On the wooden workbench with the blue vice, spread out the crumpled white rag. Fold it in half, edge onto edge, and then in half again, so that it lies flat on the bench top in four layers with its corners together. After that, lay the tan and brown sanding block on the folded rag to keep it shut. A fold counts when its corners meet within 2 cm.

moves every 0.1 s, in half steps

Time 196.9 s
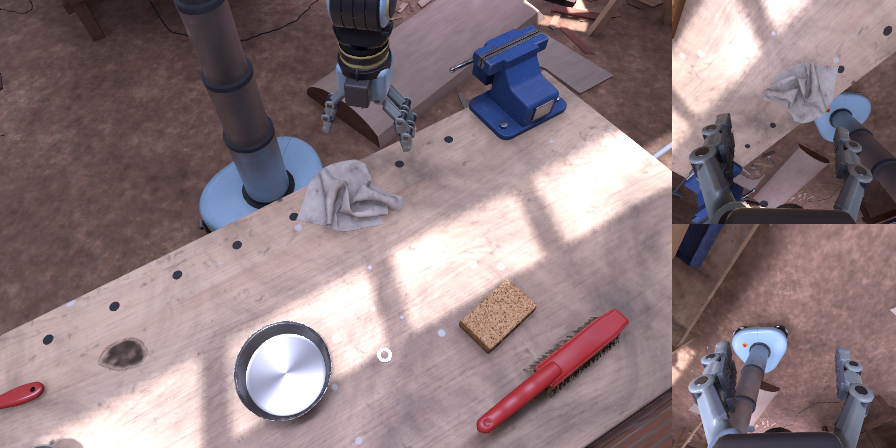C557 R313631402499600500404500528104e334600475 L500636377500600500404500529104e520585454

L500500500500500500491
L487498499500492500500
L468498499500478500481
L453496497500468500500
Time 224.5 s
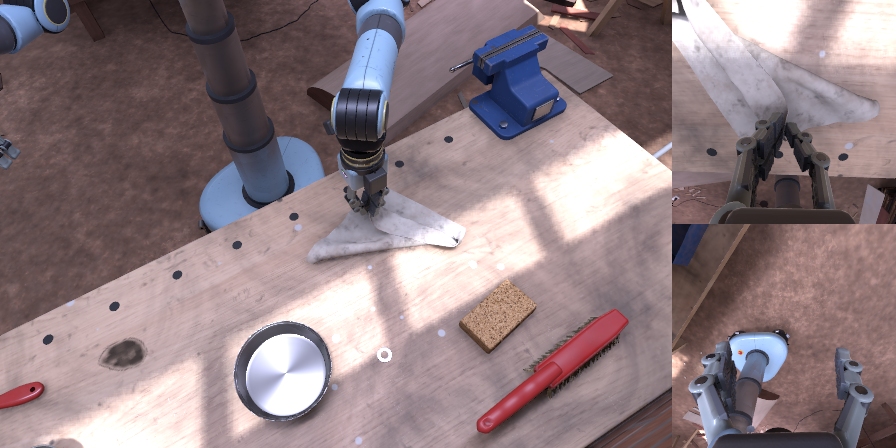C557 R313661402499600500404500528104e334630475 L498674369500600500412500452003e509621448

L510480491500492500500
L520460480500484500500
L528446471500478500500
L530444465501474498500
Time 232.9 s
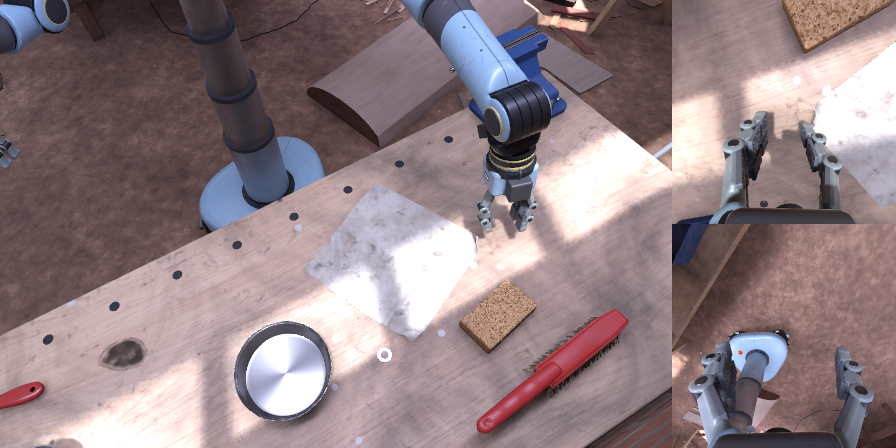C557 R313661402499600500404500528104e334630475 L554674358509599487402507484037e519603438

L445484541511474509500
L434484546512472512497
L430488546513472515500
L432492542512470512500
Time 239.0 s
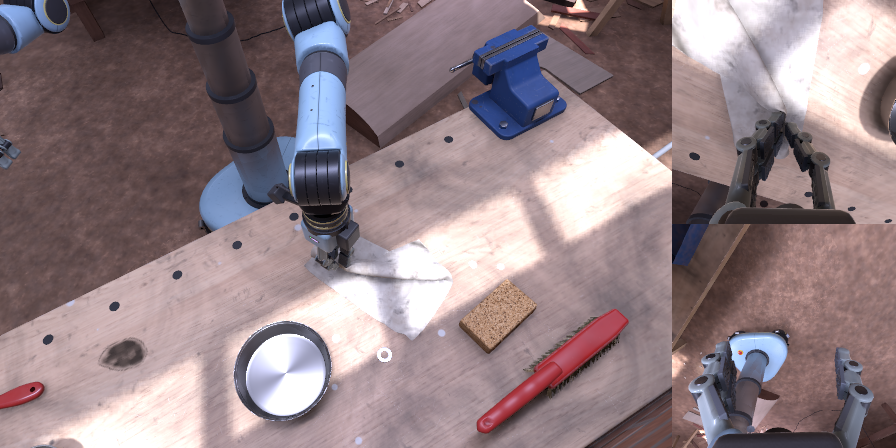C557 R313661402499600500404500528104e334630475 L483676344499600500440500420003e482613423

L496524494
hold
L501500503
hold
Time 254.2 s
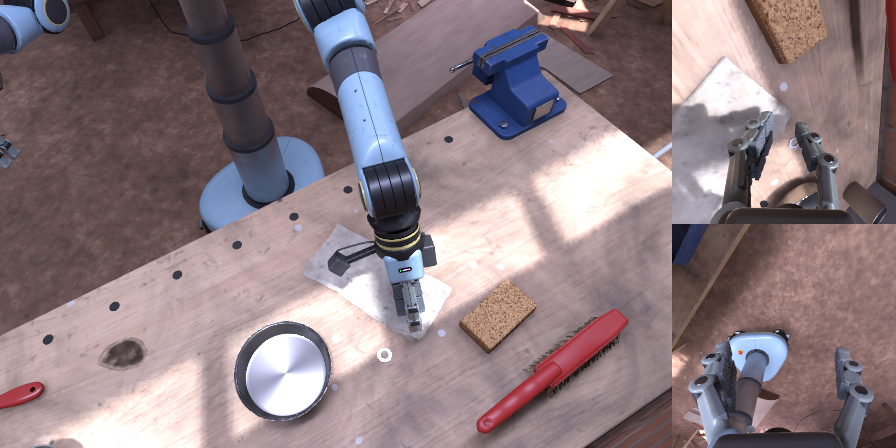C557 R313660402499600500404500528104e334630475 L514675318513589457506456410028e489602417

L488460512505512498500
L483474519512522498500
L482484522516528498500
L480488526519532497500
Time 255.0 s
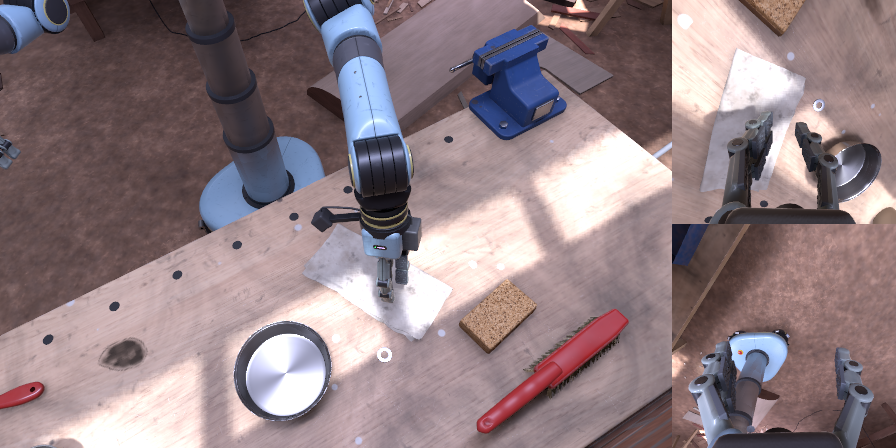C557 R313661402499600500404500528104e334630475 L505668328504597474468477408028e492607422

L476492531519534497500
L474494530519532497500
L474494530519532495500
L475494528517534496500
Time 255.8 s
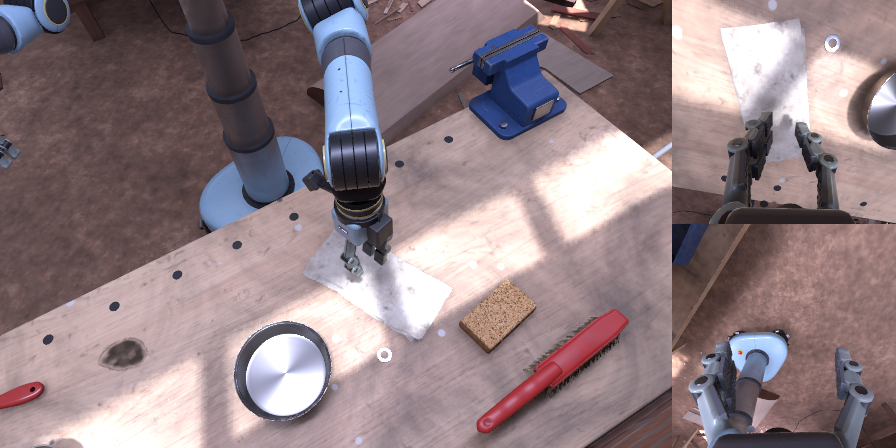C557 R313661402499600500404500528104e334630475 L496666338501600492426495433028e490609422

L485498515503536499500
L487498516503538499500
L485500515503538499500
L485500515503536499500
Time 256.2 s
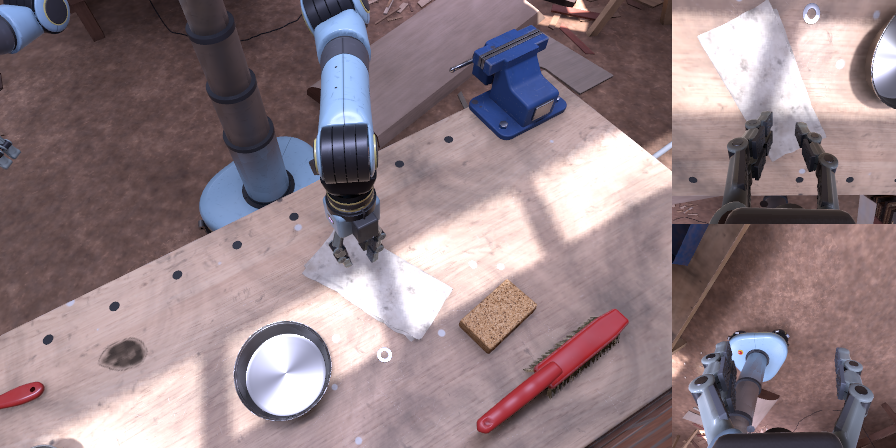C557 R313661402499600500404500528104e334630475 L493666342500600493410497456028e491612425

L483498514502536501500
L483500514502536501500
L485500515503536499500
L485500515503536499500
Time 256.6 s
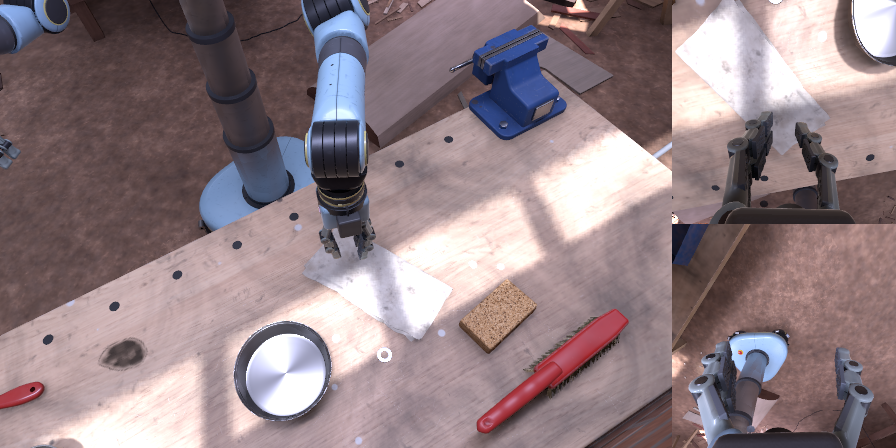C557 R313660402499600500404500528104e334630475 L489666344499600494402498482028e491614427

L484500517503536499500
L482502516503536499500
L483500514503538499500
L483500514503538499500
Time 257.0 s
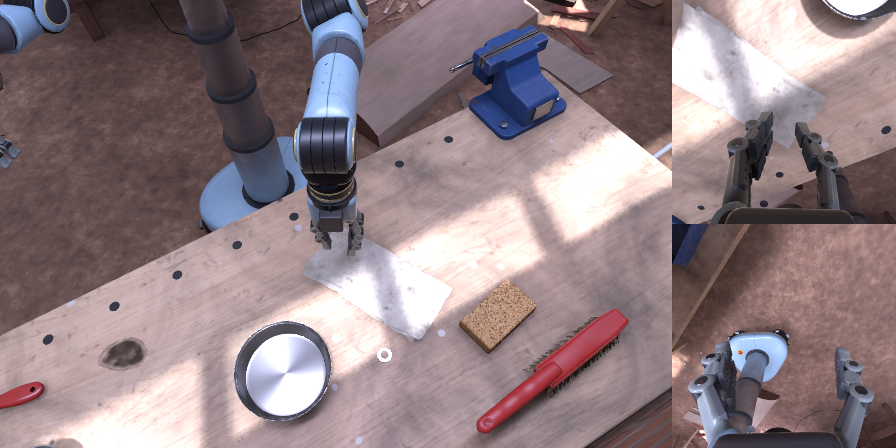C557 R313660402499600500404500528104e334630475 L486666347498600496400499506028e490617429

L483500514503536499500
L482500516503536499500
L484500517503536499500
L485500515503536499500
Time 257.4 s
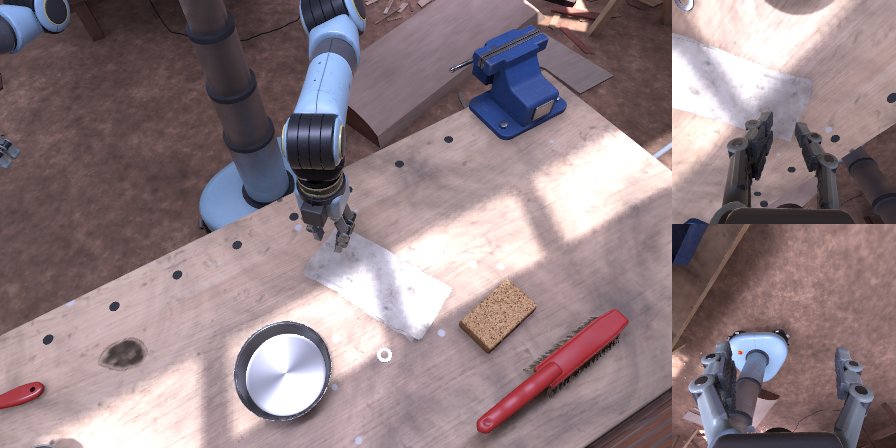C557 R313661402499600500404500528104e334630475 L482666351499600499407499536028e489619430

L485500515501536498500
L483500514501536498500
L483500514503534499500
L490500509503522499500
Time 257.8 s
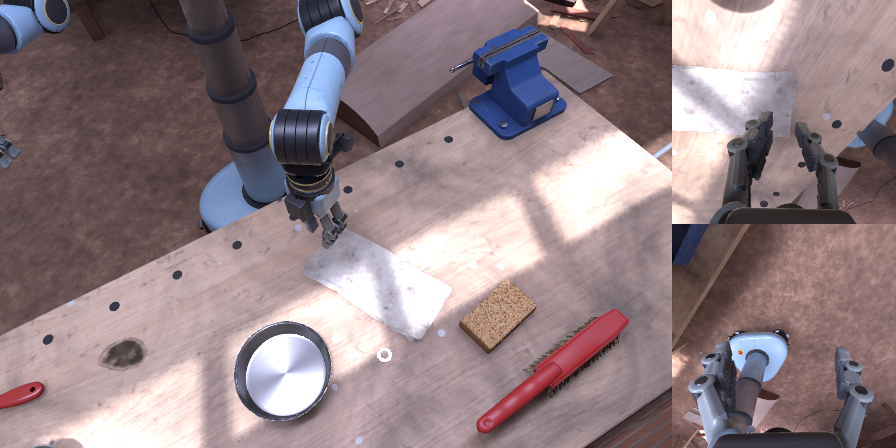C557 R313660402499600500404500528104e334630475 L479666354500600500419500558028e488621432

hold
hold
L499502497500484500500
L496504494500470500500
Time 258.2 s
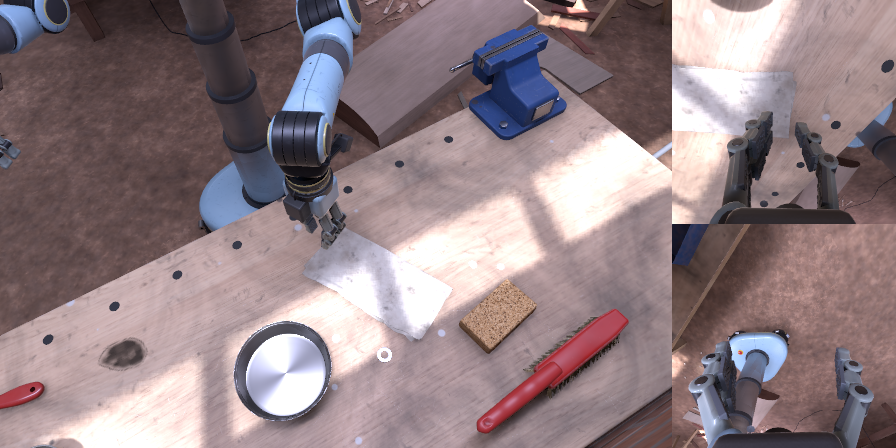C557 R313660402499600500404500528104e334630475 L479667353500600500415500553028e487621432

L494504493500464500500
L495504491499462502500
L495504491499462502500
L495504491500464500500
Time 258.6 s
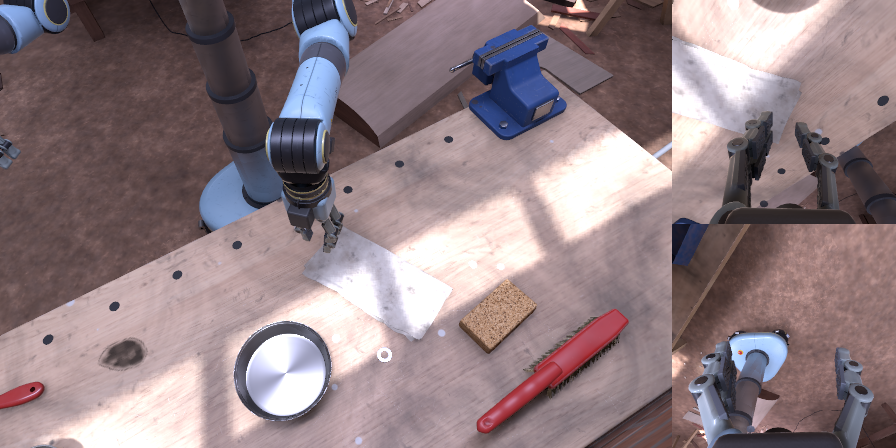C557 R313660402499600500404500528104e334630475 L477668351499600500404499528028e485620430

L497506492500464500500
L495504491500464500500
L495504491498464499500
L495504491498464499500
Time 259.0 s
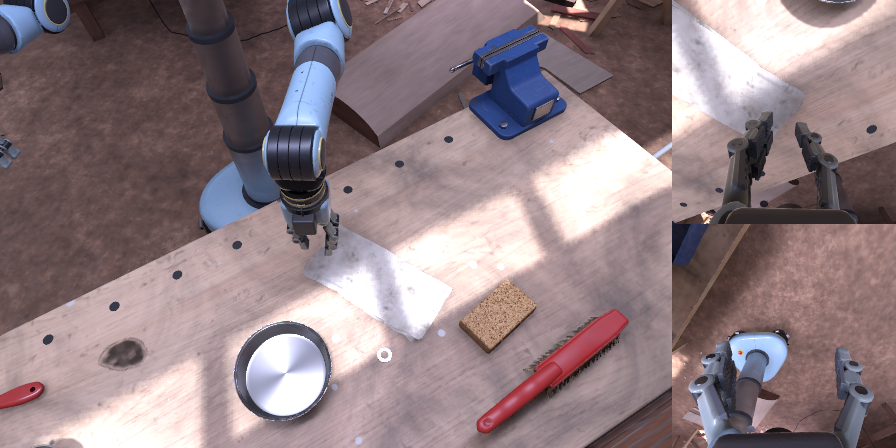C557 R313661402499600500404500528104e334630475 L476669349500600500400500501028e483619429

L496506494500462500500
L496504494500462500497
L495504491500464500500
L495504491500464500500
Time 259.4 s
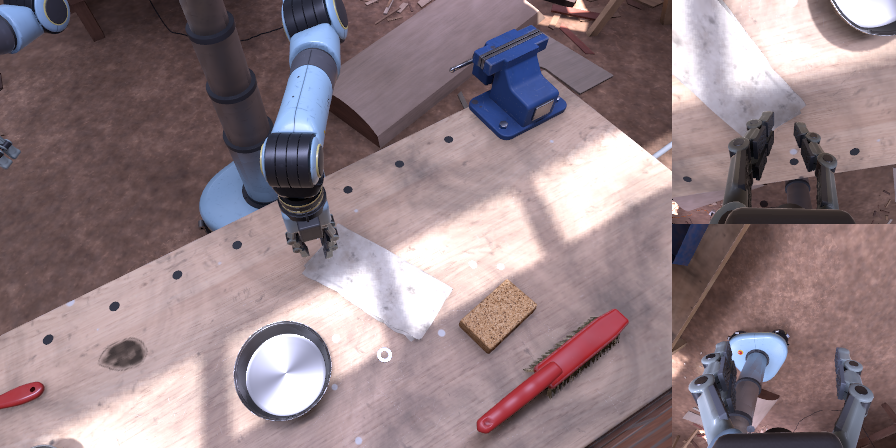C557 R313660402499600500404500528104e334630475 L475671348499600500403500474025e482618427

L495504491500464500500
L497504492500464500500
L497504492498464499500
L495504491498464499500
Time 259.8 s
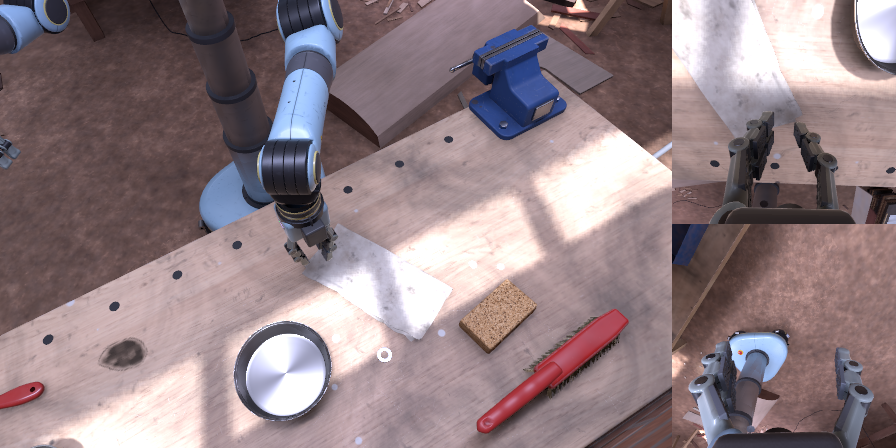C557 R313661402499600500404500528104e334630475 L475672346500600500414500449025e480617425

L495504491500464500500
L496504494500464500500
L496504494500464500500
L496506494500464500497
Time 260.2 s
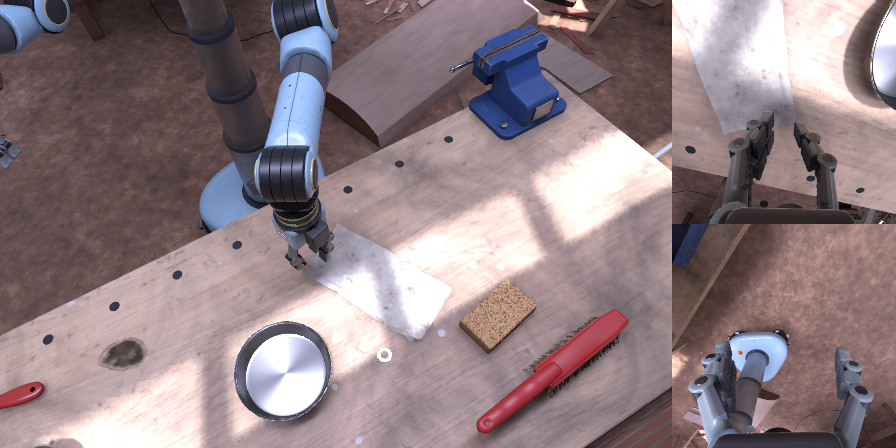C557 R313660402499600500404500528104e334630475 L474673344500600500431500428025e478616424

L496506494498464499500
L496510494498466499500
L498520495500480500500
L499532497
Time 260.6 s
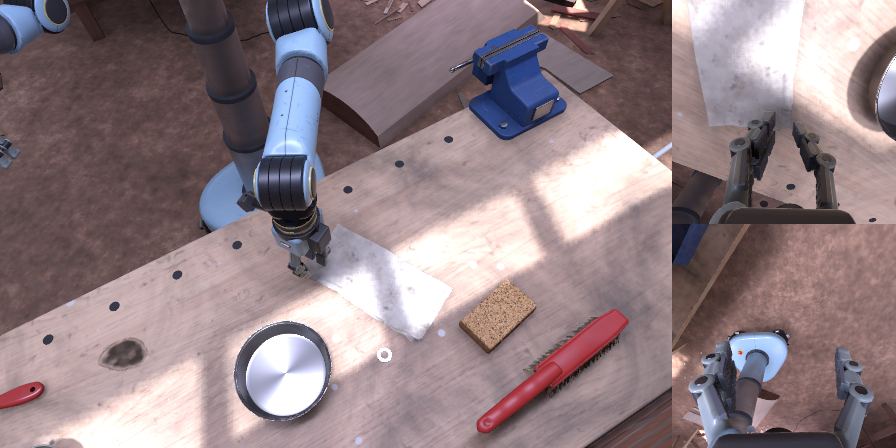C557 R313660402499600500404500528104e334630475 L473677343500600500446500416022e476614422

L498536499
L500532500
L500522500
L500516500
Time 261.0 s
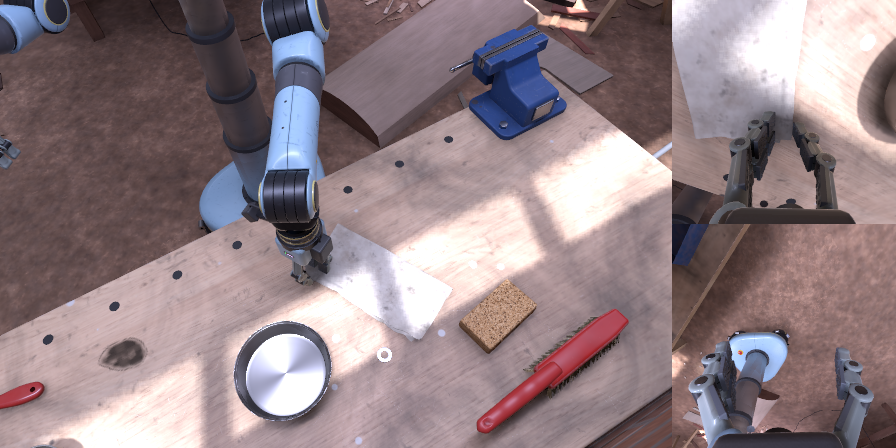C557 R313661402499600500404500528104e334630475 L473683342500600500446500416022e475613421

hold
L499502502498498499495
L501502503
L502502505499500502490
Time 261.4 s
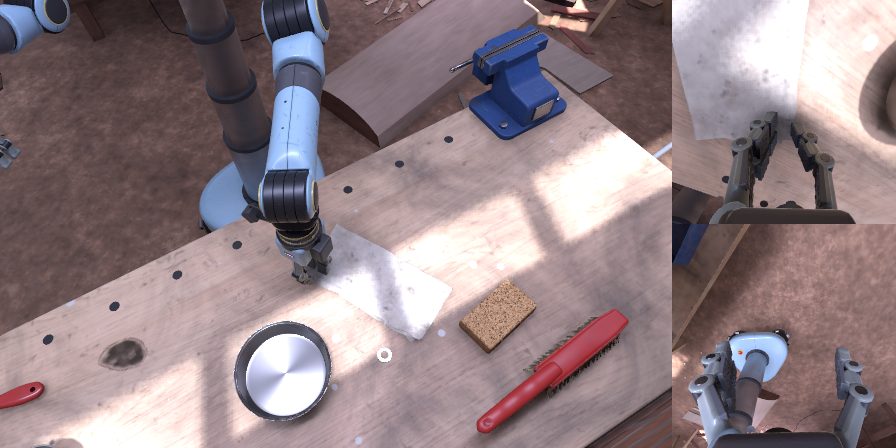C557 R313661402499600500404500528104e334630475 L473683343500600500447500415015e475614422

L504502506
L504502506
hold
hold
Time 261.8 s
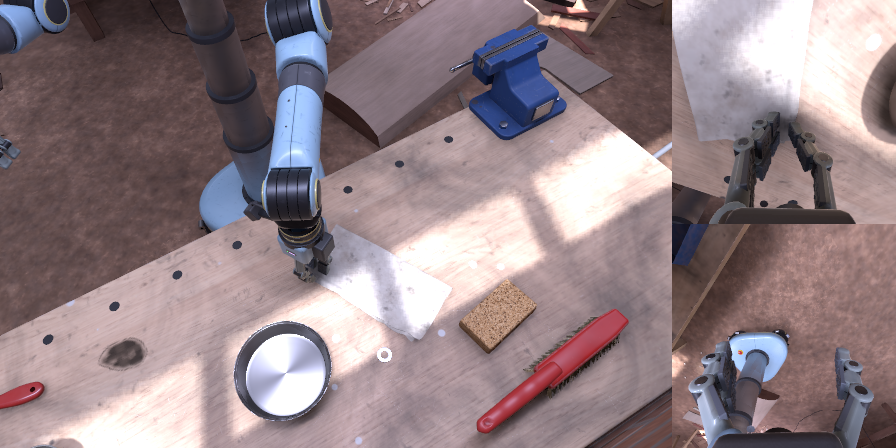C557 R313661402499600500404500528104e334630475 L473683343500600499447499416012e476615423

hold
L499502497501500498512
L496502494
L496504494506500496500
L499504497512500492500
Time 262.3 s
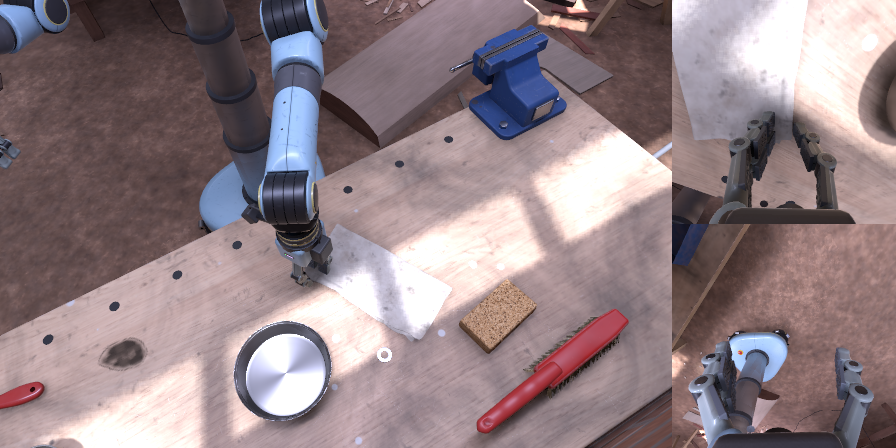C557 R313660402499600500404500528104e334630475 L473683342501600501447502415024e473612420

L500504500509500493500
L499504502503500497495
L502502505
L504502506500500500489
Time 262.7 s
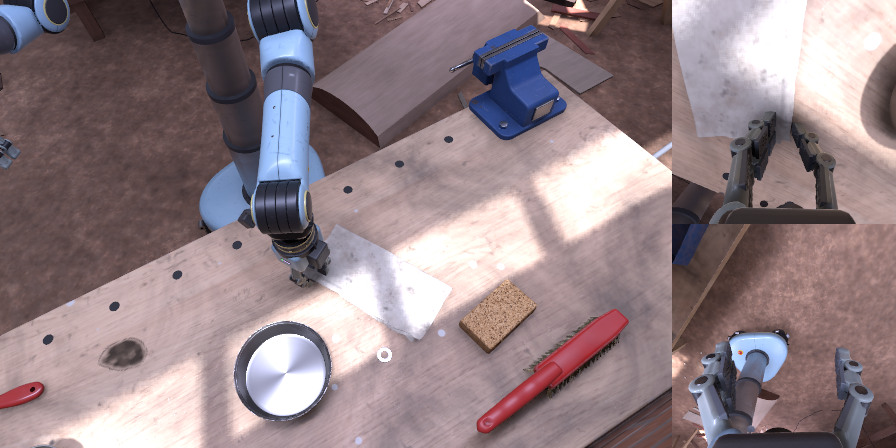C557 R313661402499600500404500528104e334630475 L473684342504600506447507416019e471608417

L506502507
L504502506
hold
hold
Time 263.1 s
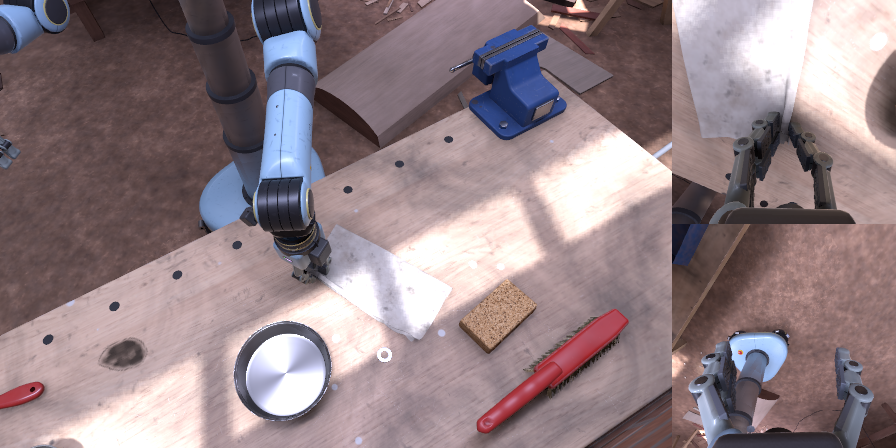C557 R313661402499600500404500528104e334630475 L473684343504600506447507416012e472610418

hold
L503500503
L504500506500500500494
L504498506500500500494
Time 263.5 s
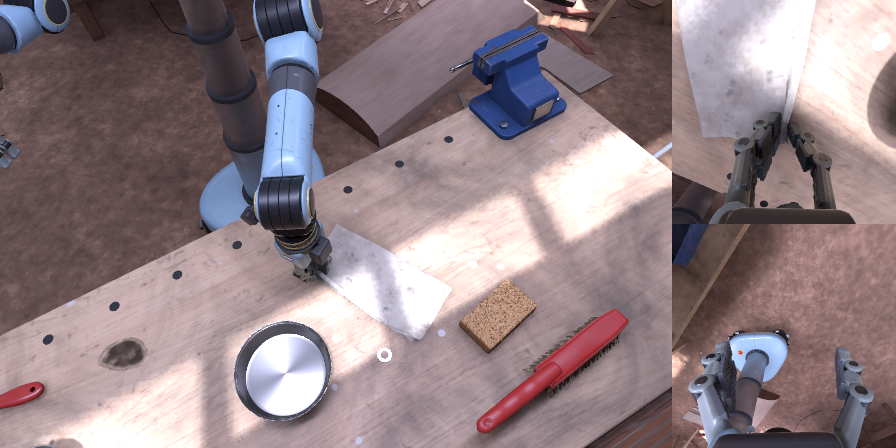C557 R313661402499600500404500528104e334630475 L474684344504600506447507416006e472610418

L504498506500500500495
hold
L502498501
L505488504497504503500
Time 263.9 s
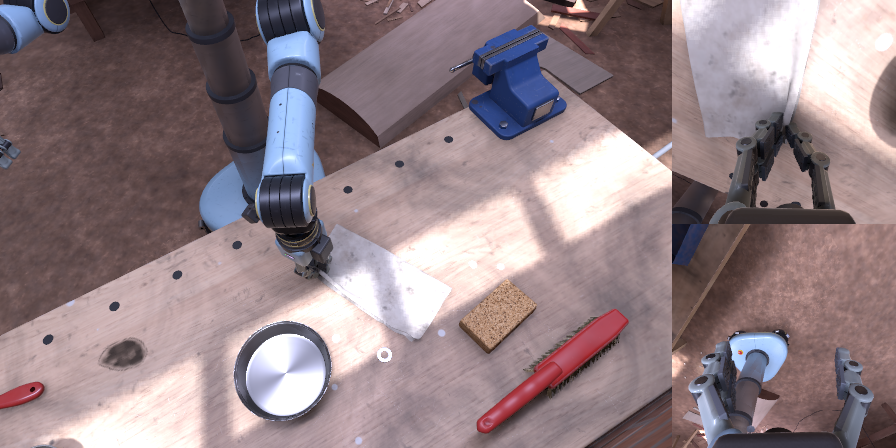C557 R313661402499600500404500528104e334630475 L474683344504600505446507416003e473611419

L507476509491506507500
L507470518491504507500
L504474521496504505500
L500496515
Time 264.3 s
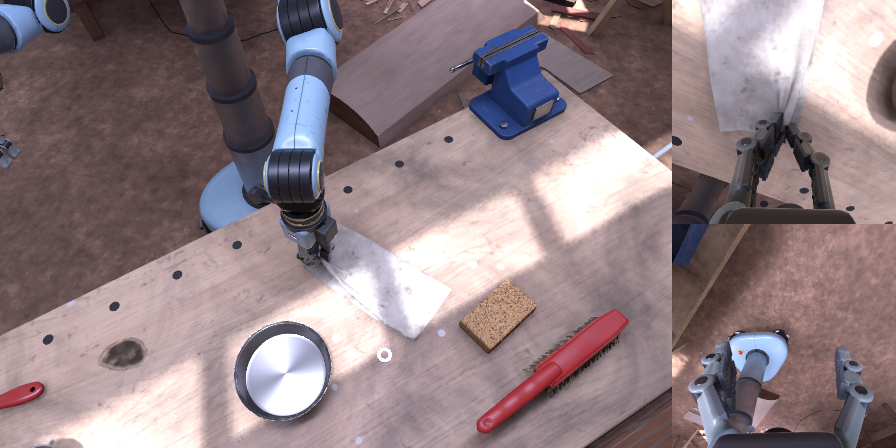C557 R313660402500600500404500528104e334630475 L475678348500600500443500418003e479618427

L495518507
L495526502500500500500
L496522498
L498512499
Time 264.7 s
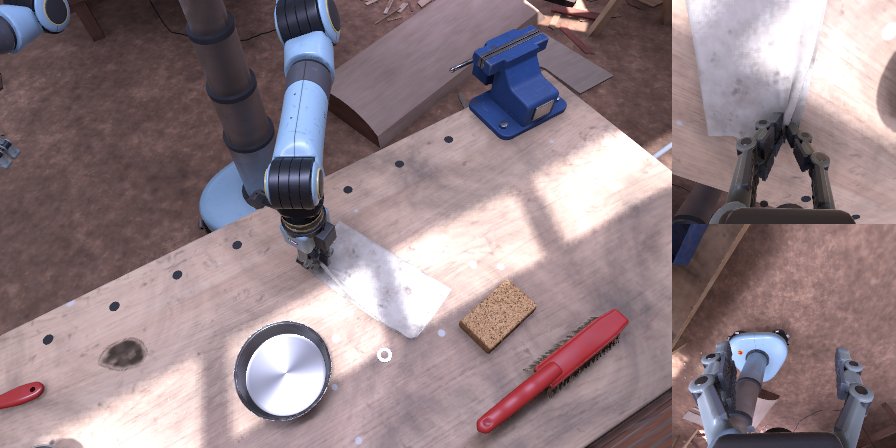C557 R313661402499600500404500528104e334630475 L474682348500600500443500418003e478619427

hold
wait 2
L500500500500500500519
hold
hold
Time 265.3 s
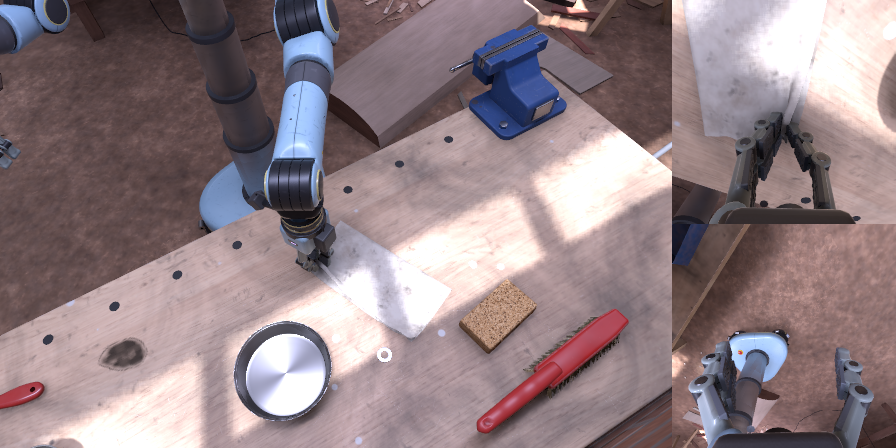C557 R313661402499600500404500528104e334630475 L474683348500600500443500418010e478619427

hold
hold
hold
L499490502
L499470502
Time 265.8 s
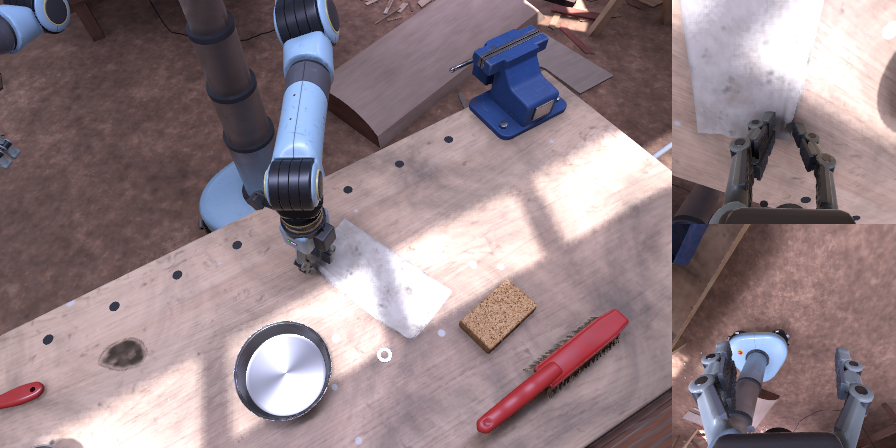C557 R313661402499600500404500528104e334630475 L474683348500600500443500418022e478619427

L501458503500498500500
L505462504500494500500
L504474506500486500500
L502486505500476500500
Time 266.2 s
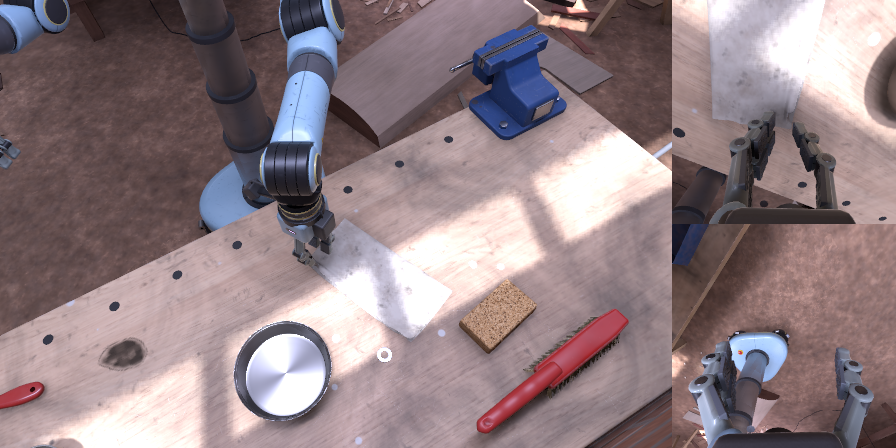C557 R313660402499600500404500528104e334630475 L475675348500600500448500415022e480619428

L502494505500468500500
L503496503500464500500
L503496503500464500500
L503496503500464500500
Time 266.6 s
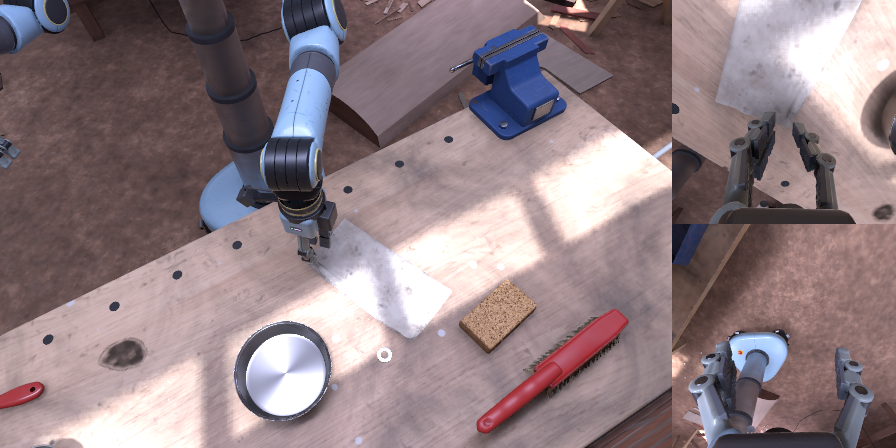C557 R313660402499600500404500528104e334630475 L475674349500600500471500404022e481620429

L502496505500464500500
L502496505500464500500
L502496505500464500500
L504496506500464500500
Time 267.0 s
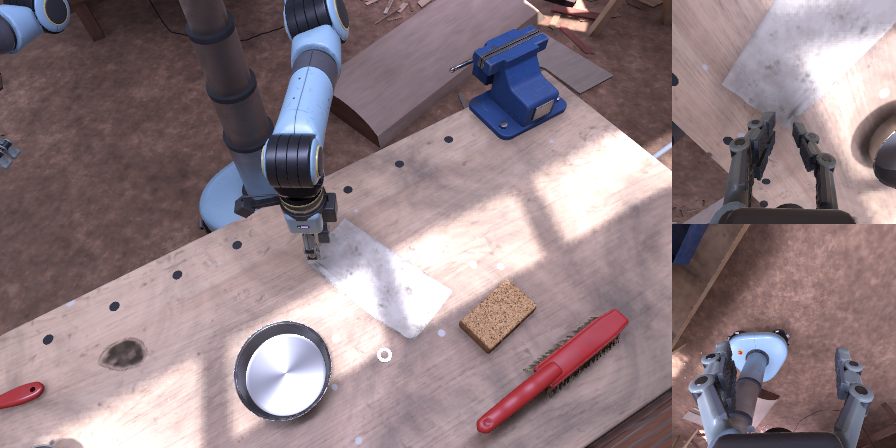C557 R313661402499600500404500528104e334630475 L476673350500600500494500400022e482620429

L504496506500464500503
L502496505500464500500
L502496505500464500500
L502498505500464500500
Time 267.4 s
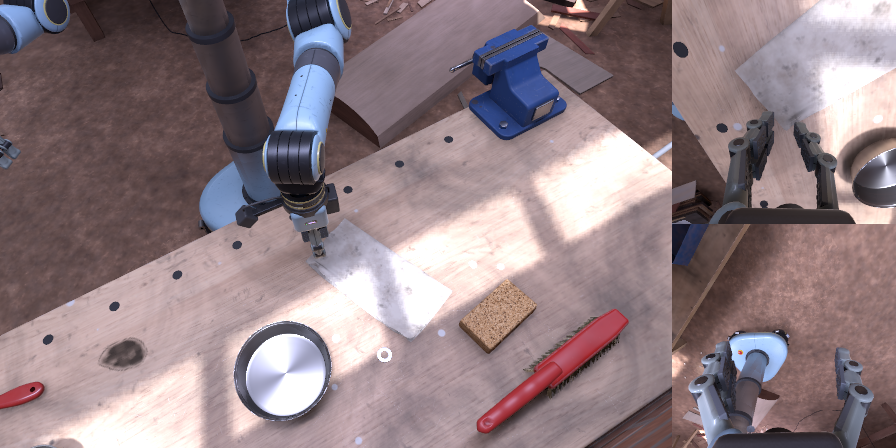C557 R313661402499600500404500528104e334630475 L476673351500600500524500403025e483621430

L504498506500464500500
L504498506500464500500
L504496506500464500500
L504496506500464500500
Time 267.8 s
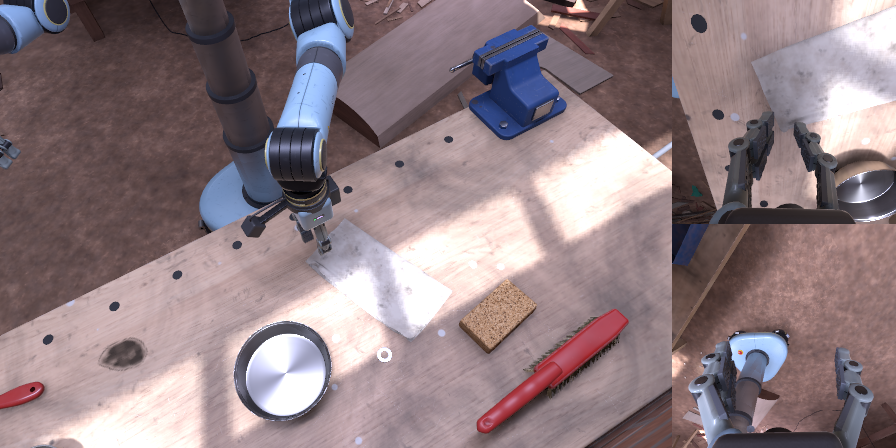C557 R313661402499600500404500528104e334630475 L477672352500600500550500413025e484621431

L504496506500464500500
L502496505500464500500
L502496505500466500500
L504498506498466499500
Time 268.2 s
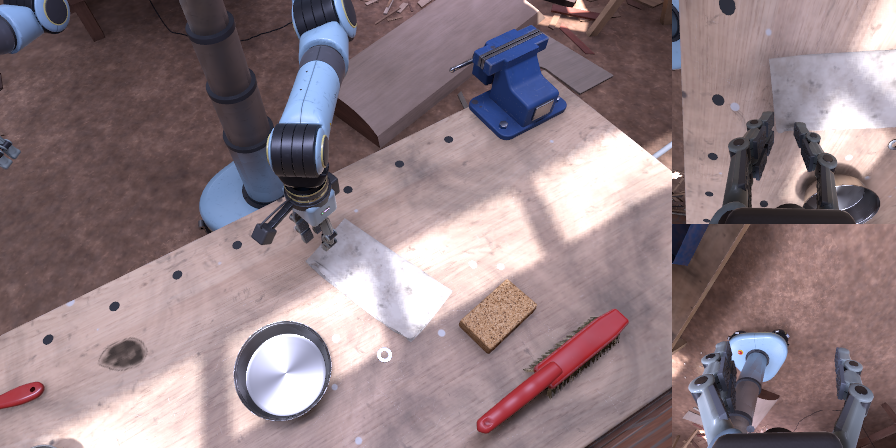C557 R313661402499600500404500528104e334630475 L478672353500600500571500429025e485622432

L502498505498470499500
L500498504500482500500
hold
hold
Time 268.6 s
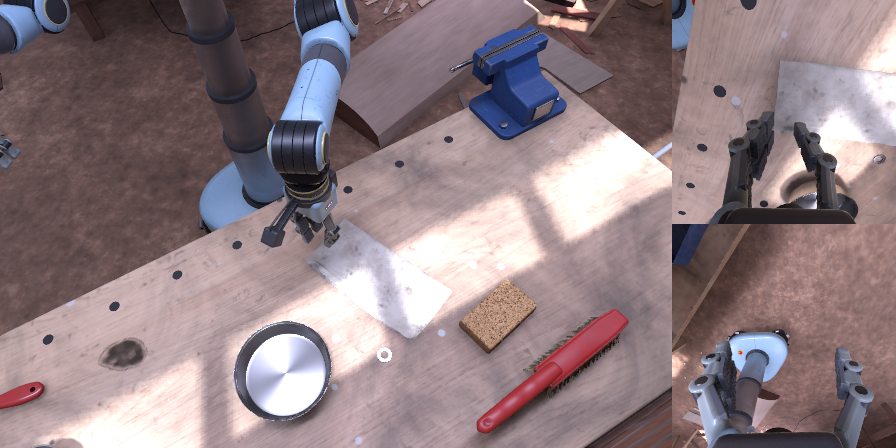C557 R313660402499600500404500528104e334630475 L478671354501600500580500440025e486622433

L504516506498506499503
L508532512495510496500
L507542514495508496500
L503542508
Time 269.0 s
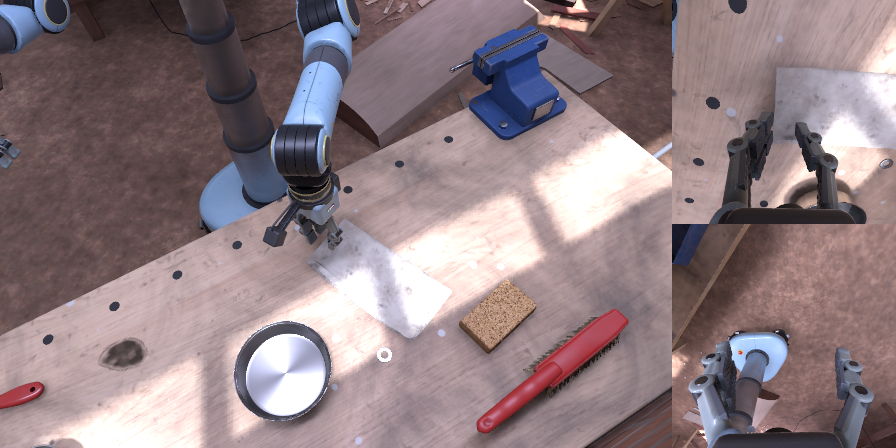C557 R313660402499600500404500528104e334630475 L479677356502600498577497437028e486625436

L501534503
L502522501
L502514501
L499510502
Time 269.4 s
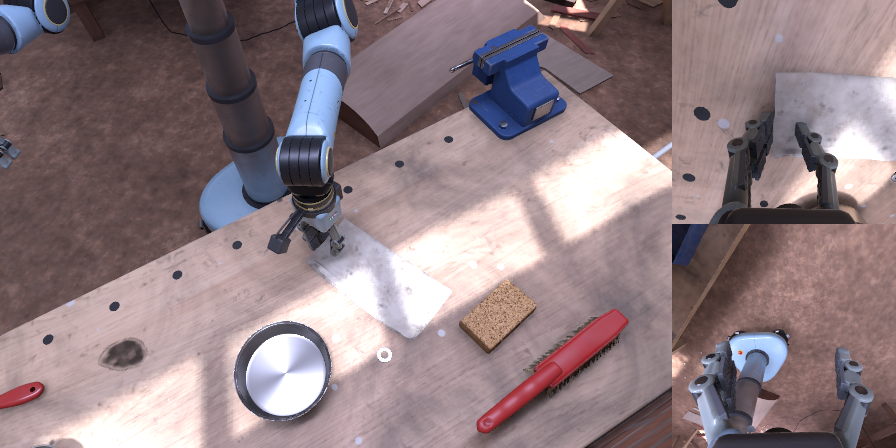C557 R313661402499600500404500528104e334630475 L479683356503600498577497436028e486625437

L499506502
L500502500500502500494
L503500499
L503500497500500500490
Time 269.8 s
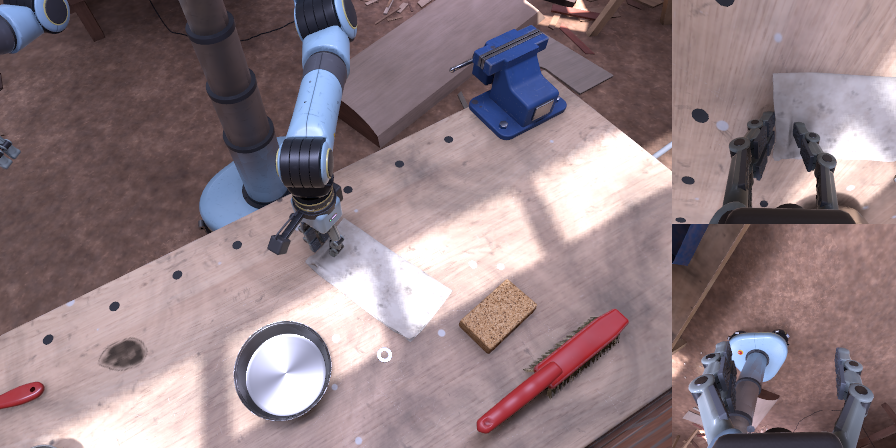C557 R313660402499600500404500528104e334630475 L479684356503600497577496436023e485625437

L505502498
L505502498500500500495
L505500498
L505500498
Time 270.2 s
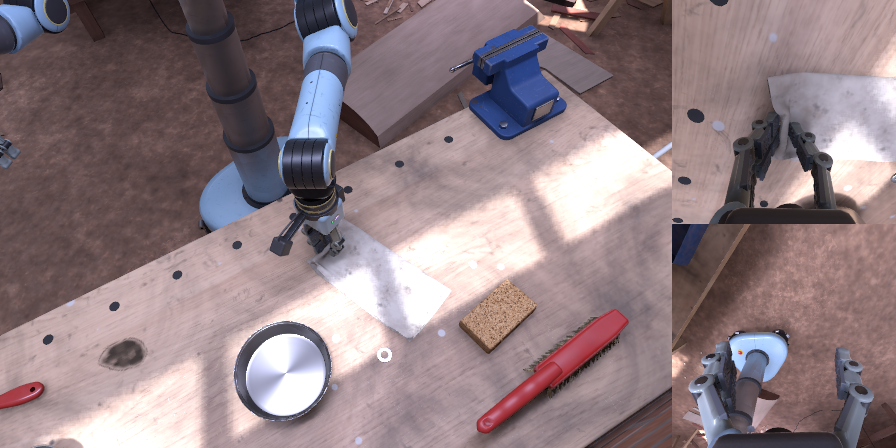C557 R313661402499600500404500528104e334630475 L480684355503600497577496436012e486625436

hold
hold
hold
L503500497500500500494
L506500496500500500494
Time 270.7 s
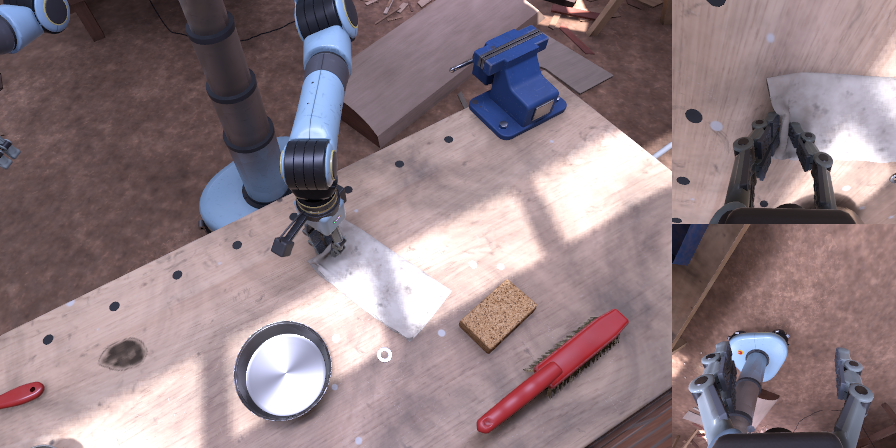C557 R313660402499600500404500528104e334630475 L481684355503600497577496436011e486624436

L504500495500500500494
L501500498
hold
hold
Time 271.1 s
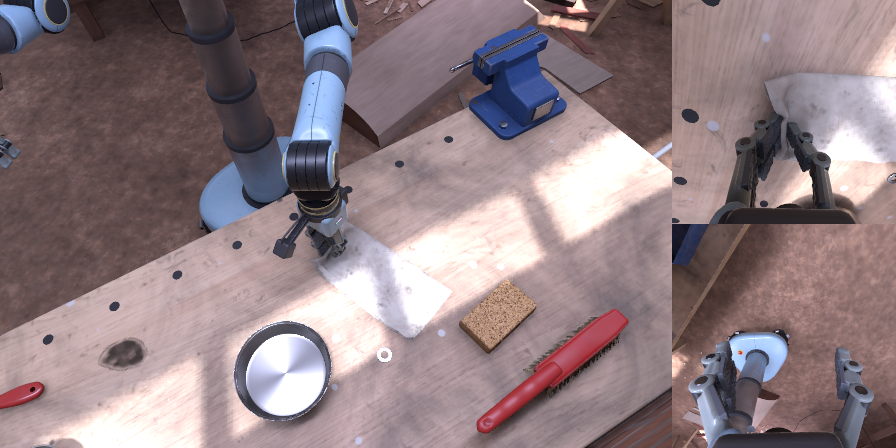C557 R313660402499600500404500528104e334630475 L481684354503600497577496436005e486624435

L486492511503498503490
L471484522504498506500
L455486533
L445494541504500502500
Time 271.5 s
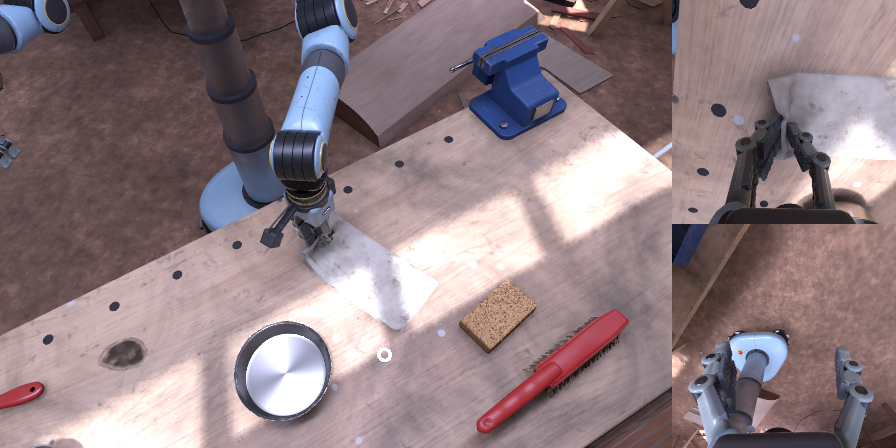C557 R313660402499600500404500528104e334630475 L474681359500600499577499437005e485626438

L441498546
L442498543
L452488536
L467474525
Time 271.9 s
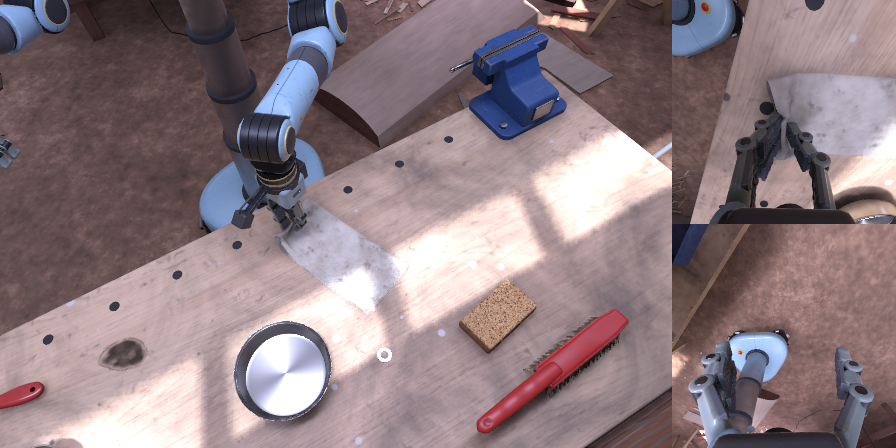C557 R313661402499600500404500528104e334630475 L463679368500600500577500437005e481632445

L485462509
L501460498
L506472496
hold
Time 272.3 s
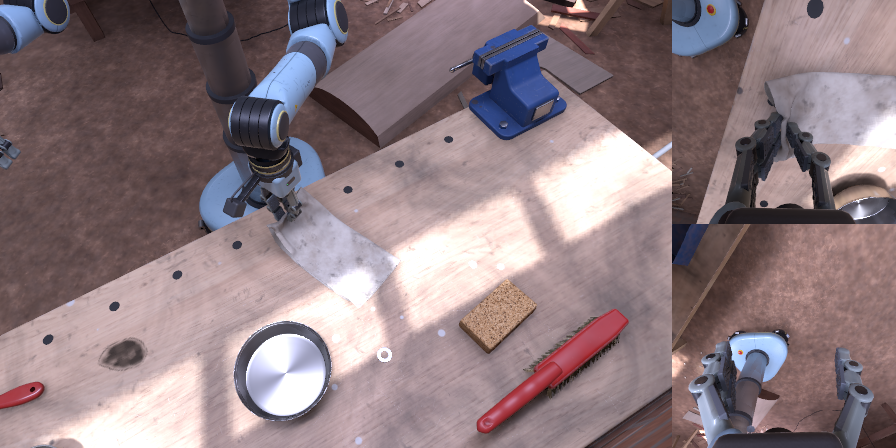C557 R313660402499600500404500528104e334630475 L463673368500600500577500437005e481631444

hold
hold
L510480491
L521460481
L535450469
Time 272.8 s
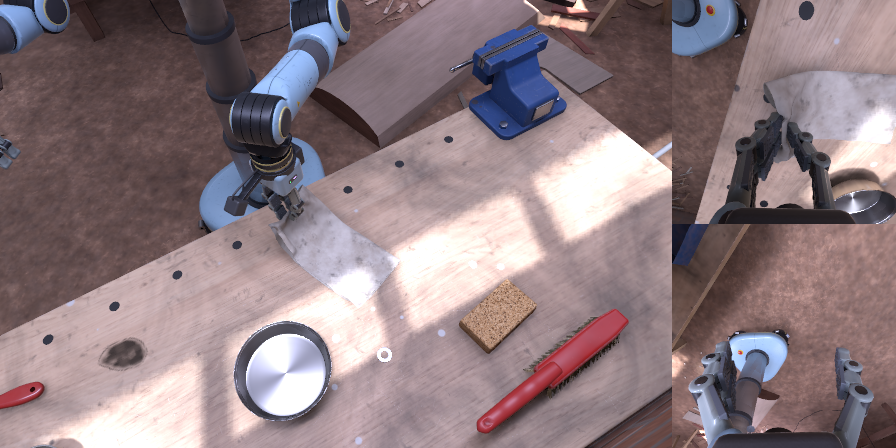C557 R313661402499600500404500528104e334630475 L464670367500600500577500437005e483630442

L543452462
L551462459500502500500
L554474456498502499500
L557486453
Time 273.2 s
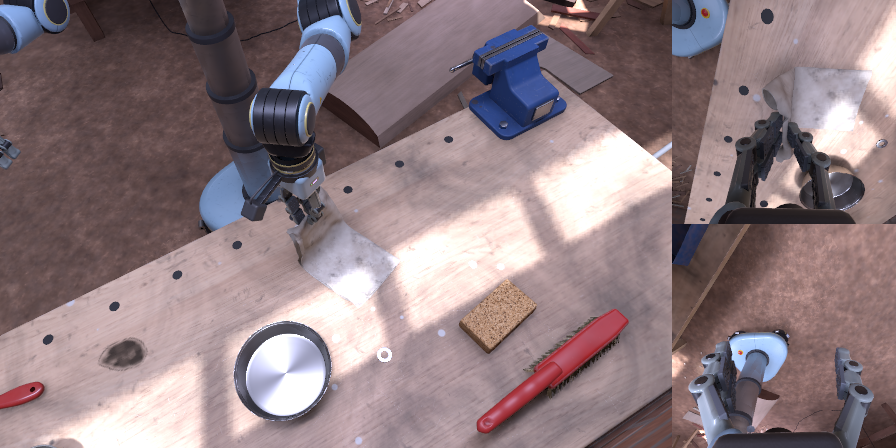C557 R313661402499600500404500528104e334630475 L475661357500600500577500436005e488622434

L558494451
L557510453498502499500
L554522456
L547536462
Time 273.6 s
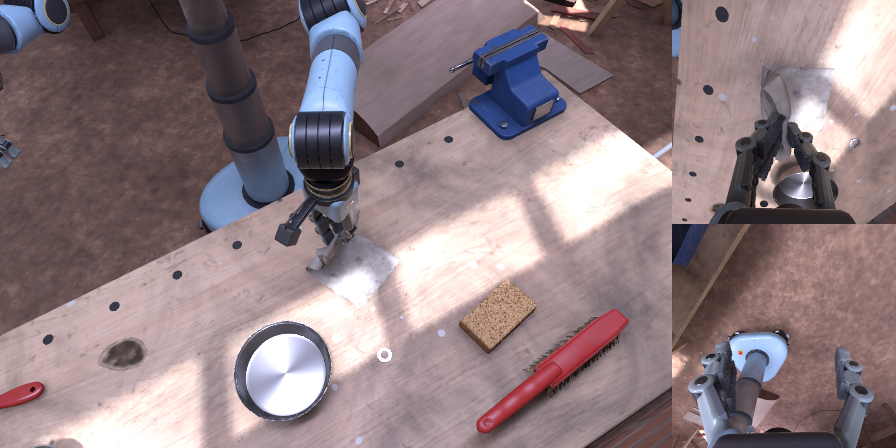C557 R313661402499600500404500528104e334630475 L487663347499600501576501435005e489614426

L538542468
L527548477
L521548483
L515548487
